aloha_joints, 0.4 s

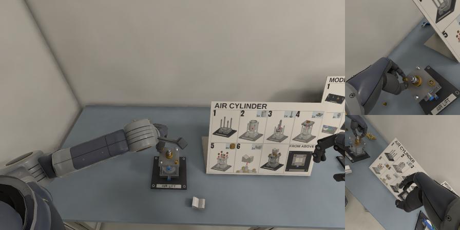R joints 80 69 -55 116 85 -92 -2, 403 -293 290, 0 0 -100, 87 50 0, 34, tips 15 22 125, 23 71 125, 6 71 125, -10 41 66, -21 39 60. L joints 55 56 -93 118 26 -84 59, 455 154 128, 0 0 -100, -100 -3 0, 4, tips 15 -32 124, 16 -59 126, 7 -44 74, -10 -40 66, -22 -39 59. Torso joints 653. Base. Head 15 45. Camera 112 20 667, 68 18 -71, 26 -97 0
[0.956, 0.979, -1.615, 2.054, 0.450, -1.472, 1.037, 0.04, 0.015, -0.032, 0.124, 0.016, -0.059, 0.126, 0.007, -0.044, 0.074, -0.010, -0.040, 0.066, -0.022, -0.039, 0.059, 1.391, 1.209, -0.967, 2.020, 1.486, -1.612, -0.037, 0.36, 0.015, 0.022, 0.125, 0.023, 0.071, 0.125, 0.006, 0.071, 0.125, -0.010, 0.041, 0.066, -0.021, 0.039, 0.060, 0.653, 0.000, 0.000, 0.000, 0.263, 0.787]

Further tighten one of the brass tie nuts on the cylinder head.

[1.101, 1.111, -1.653, 1.993, 0.836, -1.104, 0.476, 0.00, 0.016, -0.048, 0.119, 0.019, -0.043, 0.119, 0.007, -0.044, 0.072, -0.010, -0.040, 0.064, -0.021, -0.039, 0.057, 1.391, 1.208, -0.968, 2.020, 1.485, -1.611, -0.038, 0.36, 0.015, 0.022, 0.125, 0.023, 0.071, 0.125, 0.006, 0.071, 0.125, -0.010, 0.041, 0.065, -0.021, 0.039, 0.060, 0.654, 0.000, 0.000, 0.000, 0.263, 0.784]
